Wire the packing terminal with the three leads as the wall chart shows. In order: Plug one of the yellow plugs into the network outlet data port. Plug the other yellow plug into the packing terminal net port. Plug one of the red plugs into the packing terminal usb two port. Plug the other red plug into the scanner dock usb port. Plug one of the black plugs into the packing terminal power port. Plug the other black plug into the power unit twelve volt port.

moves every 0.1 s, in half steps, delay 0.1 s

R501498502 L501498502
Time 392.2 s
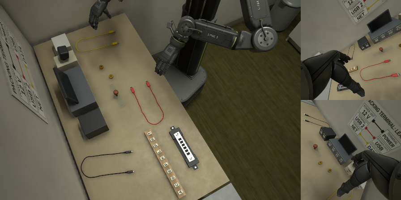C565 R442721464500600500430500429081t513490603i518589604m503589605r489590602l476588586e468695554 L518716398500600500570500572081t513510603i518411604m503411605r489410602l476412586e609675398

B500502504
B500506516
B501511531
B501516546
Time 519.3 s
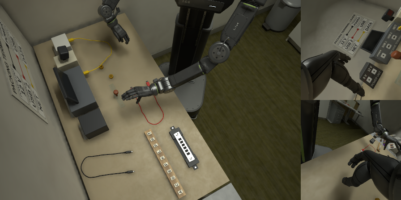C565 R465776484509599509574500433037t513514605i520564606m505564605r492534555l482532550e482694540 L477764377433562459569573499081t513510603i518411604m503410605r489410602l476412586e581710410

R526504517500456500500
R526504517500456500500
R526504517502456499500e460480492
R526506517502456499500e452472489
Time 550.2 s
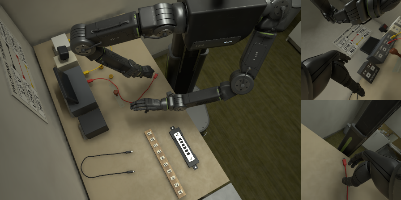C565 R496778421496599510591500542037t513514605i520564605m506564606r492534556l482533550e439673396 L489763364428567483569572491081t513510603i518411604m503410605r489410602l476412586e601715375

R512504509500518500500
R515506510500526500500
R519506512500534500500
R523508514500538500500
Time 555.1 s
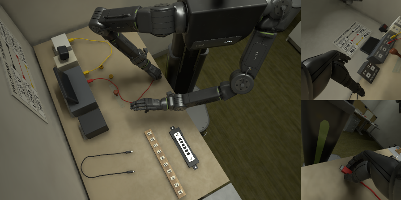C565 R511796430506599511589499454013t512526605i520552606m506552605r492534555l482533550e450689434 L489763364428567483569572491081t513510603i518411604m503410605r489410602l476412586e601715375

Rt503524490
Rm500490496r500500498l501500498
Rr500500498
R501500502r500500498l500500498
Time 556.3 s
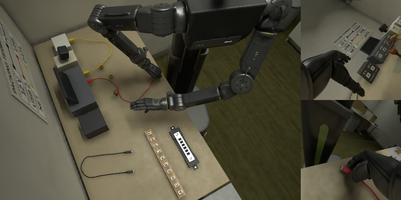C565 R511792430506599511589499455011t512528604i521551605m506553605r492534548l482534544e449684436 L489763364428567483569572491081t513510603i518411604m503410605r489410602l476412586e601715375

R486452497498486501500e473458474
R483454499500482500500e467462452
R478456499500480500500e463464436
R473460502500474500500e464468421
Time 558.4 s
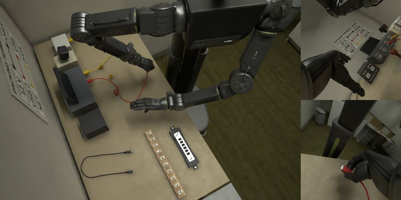C565 R497775433502599513600500491011t513528605i521552605m506552605r492535547l482535543e436671412 L488763366428567483569572491081t513510603i518411604m503410605r489410602l476412586e599714379

B453485500
B447483500
B447483500
B452485500
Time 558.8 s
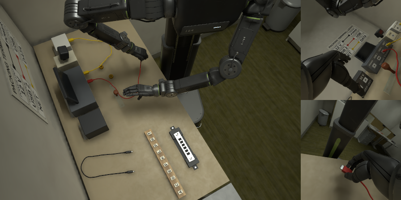C565 R485776457502599512600499491011t513528605i521552605m506552605r492535547l482535543e426671432 L475763391428567483569572490081t513510603i518411604m503410605r489410602l476412586e589714399

B463488500
R508498493501500502500 B477492500
R508498493
hold
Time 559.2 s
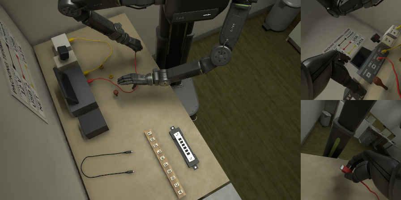C565 R481776465502599512600499491011t513528605i521552605m506552605r492535547l482535543e421671443 L471763398428567483569572490081t513510603i518411604m503410605r489410602l476412586e584714409

hold
hold
hold
hold
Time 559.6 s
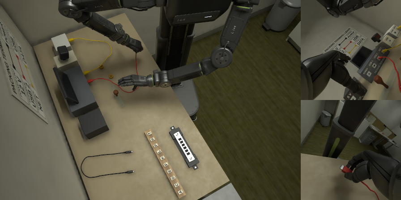C565 R482776464501599512600500491011t513528605i521552605m506552605r492535547l482535543e421671442 L472763397428567483569572491081t513510603i518411604m503410605r489410602l476412586e584714409

hold
hold
hold
hold
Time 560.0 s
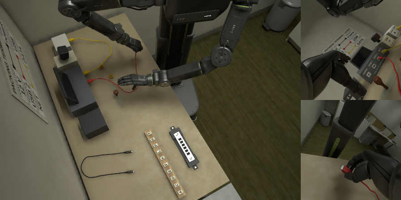C565 R482776464502599512600500491011t513528605i521552605m506552605r492535547l482535543e421671442 L472763397428567483569572491081t513510603i518411604m503410605r489410602l476412586e584714409

hold
R496498505500496500500
R491498508500490500500
R481496511500482500500
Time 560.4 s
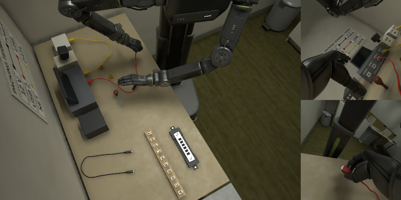C565 R481776464501599512600499493011t513528605i521552605m506552605r492535547l482535543e421670442 L472763397428567483569572491081t513510603i518411604m503410605r489410602l476412586e584714409

R473492517500476500500
R464490522500470500500t503522491m499490495r499501500
R459490525500466500500
R455490527501462502500
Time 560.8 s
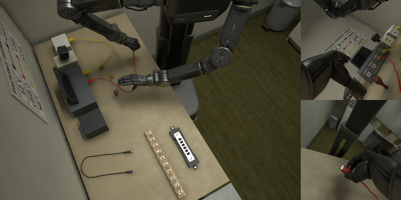C565 R475775467500599512600499510011t513528605i521551605m506552604r491536547l482535543e421669437 L472763397428567483569572491081t513510603i518411604m503410605r489410602l476412586e584714409

R454488528501462502500
R454488528501462502500
R452486529500462500500
R454488528500462500500
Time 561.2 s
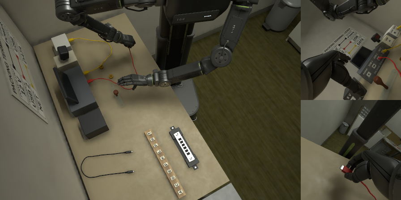C565 R468773471497599512596499527011t513528605i521551605m506552604r491536547l482535543e420666432 L472763397428567483569572491081t513510603i518411604m503410605r489410602l476412586e584714409

R454488528498462501500
R456490524500462500500
R455492522500460500500
R456494517501460502500
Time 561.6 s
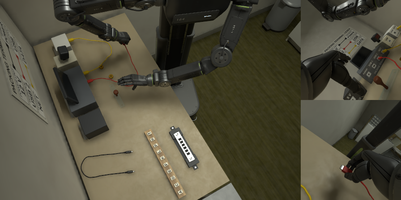C565 R461772474495599510589499546011t513528605i521551605m506552604r491536547l482535543e420664430 L472763397428567483569572491081t513510603i518411604m503410605r489410602l476412586e584714409

R457496514501460502500
R458498511501460502500
R457498507501460502500
R456500505499460503500
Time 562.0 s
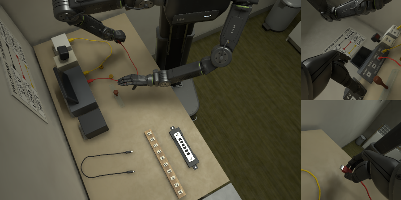C565 R454771476493599510577499564011t513528605i521551605m506552604r491536547l482535543e420663429 L472763397428567483569572491081t513510603i518411604m503410605r489410602l476412586e584714409

R458500504499460503500
R458502504499460503500
R459502501499460503500
R459504501499460503500
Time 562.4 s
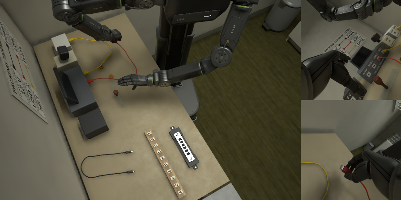C565 R448772476491599508562500579011t513528605i521551605m506552604r491536547l482535543e420662428 L472763397428567483569572491081t513510603i518411604m503410605r489410602l476412586e584714409

R460504499500460500500
R462506499500460500500
R462506499500460500500
R464506498501460502500
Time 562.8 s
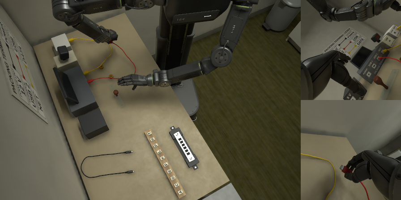C565 R441773476490599505544500590011t513528605i521551605m506552604r491536547l482535543e420662428 L472763397428567483569572491081t513510603i518411604m503410605r489410602l476412586e584714409

R463506497501460502500
R462506495498462501500
R461508493498462501500
R461508493498464501500
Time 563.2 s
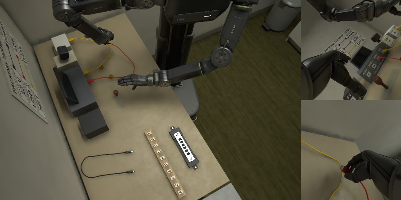C565 R435774475488599503524500597011t513528605i521551605m506552604r491536547l482535543e420662428 L472763397428567483569572491081t513510603i518411604m503410605r489410602l476412586e584714409

R462508490500464500500
R461510489500466500500
R458510485501466502500
R457514484501466502500
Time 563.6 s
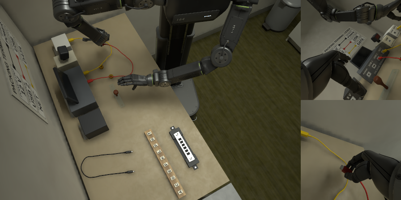C565 R429775473488599501505500600011t513528605i521551605m506552604r491536547l482535543e420663428 L472763397428567483569572491081t513510603i518411604m503410605r489410602l476412586e584714409

R456516482498466501500
R455520483498468501500
R456522482498470501500t502522491
R455524480500470500500
